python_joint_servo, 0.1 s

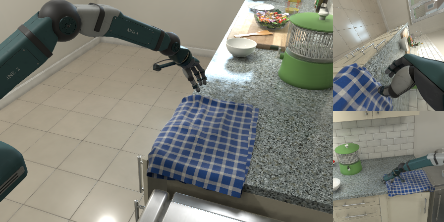R joints 33 51 67 17 -42, 688 -424 976, -1 -47 -88, 100 -2 0, 39, tips 15 20 124, 21 74 125, 4 74 125. Torso joints 631. Camera -310 -640 1523, 79 27 -55, 33 -94 1
arm.servo_j([0.579, 0.886, 1.171, 0.298, -0.728])
arm.gripper.move(0.039)
arm.move_thumb(0.015, 0.020, 0.124)
arm.move_index(0.021, 0.074, 0.125)
arm.move_middle(0.004, 0.074, 0.125)
torso.move(0.631)

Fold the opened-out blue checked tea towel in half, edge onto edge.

arm.servo_j([0.627, 0.974, 1.006, 0.373, -0.807])
arm.move_thumb(0.016, 0.019, 0.124)
